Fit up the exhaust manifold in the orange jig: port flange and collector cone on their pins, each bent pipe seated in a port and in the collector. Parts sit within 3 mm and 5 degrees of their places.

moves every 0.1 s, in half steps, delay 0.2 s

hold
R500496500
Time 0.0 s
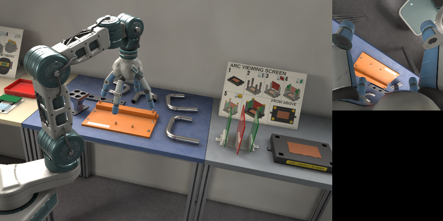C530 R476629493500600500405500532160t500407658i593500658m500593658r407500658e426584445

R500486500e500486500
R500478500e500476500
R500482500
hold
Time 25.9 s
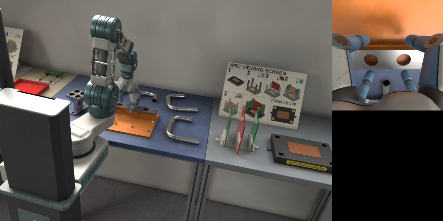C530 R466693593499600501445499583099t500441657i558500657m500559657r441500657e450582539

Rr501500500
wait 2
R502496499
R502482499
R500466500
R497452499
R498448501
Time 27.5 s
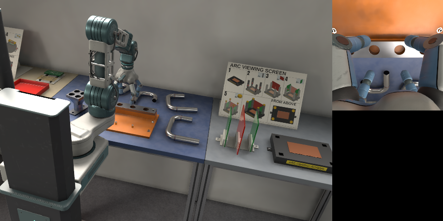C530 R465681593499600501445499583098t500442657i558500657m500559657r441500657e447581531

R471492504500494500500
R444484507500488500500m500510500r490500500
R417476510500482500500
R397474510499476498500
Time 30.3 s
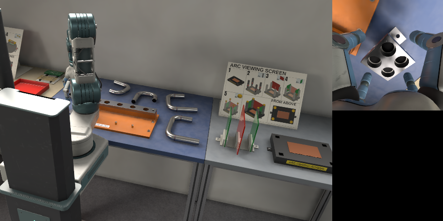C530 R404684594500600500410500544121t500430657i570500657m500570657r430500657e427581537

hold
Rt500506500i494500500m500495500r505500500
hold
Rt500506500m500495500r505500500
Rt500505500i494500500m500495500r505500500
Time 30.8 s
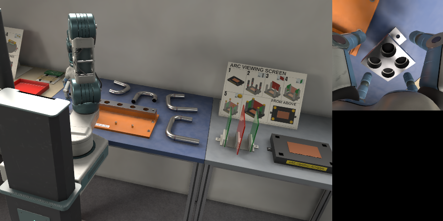C530 R404684594500600500410500544116t500433657i568500657m500568657r432500657e427581537

Rt500505500i495500500m500495500r505500500
Rt500505500i495500500m500495500r505500500
Rt500505500i495500500m500495500r505500500
Rt500505500i495500500m500495500r505500500
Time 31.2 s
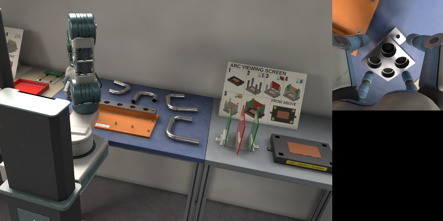C530 R404684594500600500410500544104t500440657i561500657m500562657r438500657e427581537

Rt500505500i495500500m500495500r505500500
Rt500505500i495500500m500495500r505500500
Rt500505500i495500500m500495500r505500500
Rt500505500i495500500m500495500r505500500
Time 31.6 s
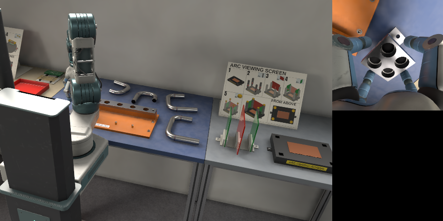C530 R404684594500600500410500544092t500446657i556500657m500557657r443500657e427581537

Rt500505500i495500500m500495500r505500500
Rt500505500i495500500m500495500r505500500
Rt500505500i495500500m500495500r505500500
Rt500505500i495500500m500495500r505500500
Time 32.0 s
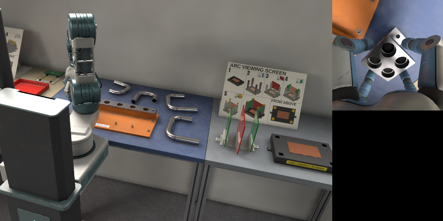C530 R404684594500600500410500544081t500452657i550500657m500551657r449500657e427581537

Rt500499500i500500501m500500499r505500500
Rt500505499i492500499m500491499r508500499
Rt500516495i475500493m500475493r524500493
Rt500527491i461500485m500461486r538500486
Rt500528490i458500482m500458483r541500483
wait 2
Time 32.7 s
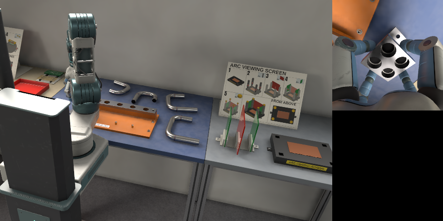C530 R404684594500600500410500544073t500455657i546500657m500548657r454500657e427581537

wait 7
R500492500
R501482502
R503466501
R504452498
R502440499
R500440500
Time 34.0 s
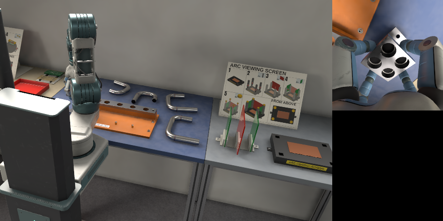C530 R404682594500600500410500544073t500455657i546500657m500548657r454500657e428581536

R500450500
R499468498
R500480500
hold
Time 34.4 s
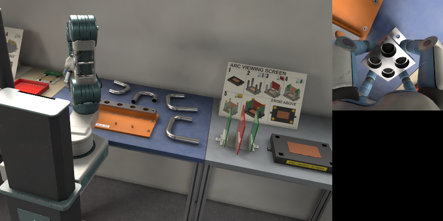C530 R404671594500600500410500544073t500455657i546500657m500548657r454500657e430581531

hold
hold
R510488498500504500500
R525478498500510500500
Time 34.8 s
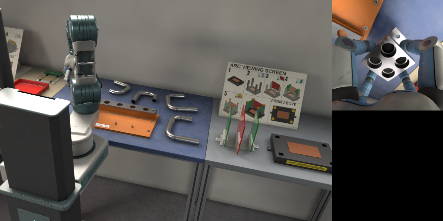C530 R404669594500600500410500544073t500455657i546500657m500548657r454500657e430581530

R549464496500522500500
R569456494500532500500
R588458486500540500500
R596466475500546500500
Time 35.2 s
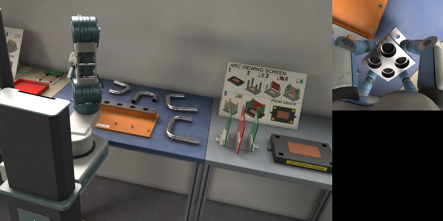C530 R411665594500600500416500554073t500455657i546500657m500548657r454500657e432581528

R601484466499552498500
R599502461499556498500e503508457
R594510456500556500500
R589510450500556500500
